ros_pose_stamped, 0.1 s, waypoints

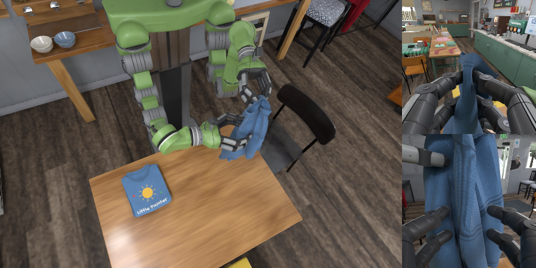R 607 7 563, 21 97 -9, 98 -21 2, 48, tips 18 -32 147, 18 32 147, -18 32 147, -18 -32 147. L 579 50 662, 93 -29 -21, -29 -96 0, 0, tips 19 8 148, 18 -8 148, -18 -8 148, -18 8 148. Base. Camera 881 -328 1205, -43 27 -86, 43 90 6
right_pose: {position: {x: 0.6068, y: 0.0069, z: 0.5634}, orientation: {x: -0.571, y: -0.470, z: -0.529, w: 0.416}}
right_gripper: {position: 0.0477}
right_thumb: {thumb_x: 0.0184, thumb_y: -0.0321, thumb_z: 0.1466}
right_index: {index_x: 0.0184, index_y: 0.0316, index_z: 0.1465}
right_middle: {middle_x: -0.0184, middle_y: 0.0316, middle_z: 0.1465}
right_ring: {ring_x: -0.0184, ring_y: -0.0316, ring_z: 0.1465}
left_pose: {position: {x: 0.5795, y: 0.0499, z: 0.6617}, orientation: {x: 0.770, y: -0.114, z: 0.620, w: 0.094}}
left_gripper: {position: 0.0000}
left_thumb: {thumb_x: 0.0189, thumb_y: 0.0078, thumb_z: 0.1477}
left_index: {index_x: 0.0184, index_y: -0.0075, index_z: 0.1481}
left_middle: {middle_x: -0.0184, middle_y: -0.0077, middle_z: 0.1477}
left_ring: {ring_x: -0.0184, ring_y: 0.0079, ring_z: 0.1485}
base: {forward: 0.0000, left: 0.0000, turn_left: 0.000}

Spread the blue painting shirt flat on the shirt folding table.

right_pose: {position: {x: 0.6073, y: 0.0100, z: 0.5628}, orientation: {x: -0.571, y: -0.464, z: -0.531, w: 0.420}}
right_gripper: {position: 0.0501}
right_thumb: {thumb_x: 0.0184, thumb_y: -0.0333, thumb_z: 0.1466}
right_index: {index_x: 0.0184, index_y: 0.0330, index_z: 0.1465}
right_middle: {middle_x: -0.0184, middle_y: 0.0330, middle_z: 0.1465}
right_ring: {ring_x: -0.0184, ring_y: -0.0332, ring_z: 0.1465}
left_pose: {position: {x: 0.5790, y: 0.0502, z: 0.6611}, orientation: {x: 0.773, y: -0.115, z: 0.617, w: 0.094}}
left_thumb: {thumb_x: 0.0184, thumb_y: -0.0225, thumb_z: 0.1289}
left_index: {index_x: 0.0184, index_y: 0.0334, index_z: 0.1191}
left_middle: {middle_x: -0.0184, middle_y: 0.0327, middle_z: 0.1192}
left_ring: {ring_x: -0.0184, ring_y: -0.0340, ring_z: 0.1185}
base: {forward: 0.0000, left: -0.0003, turn_left: 0.000}
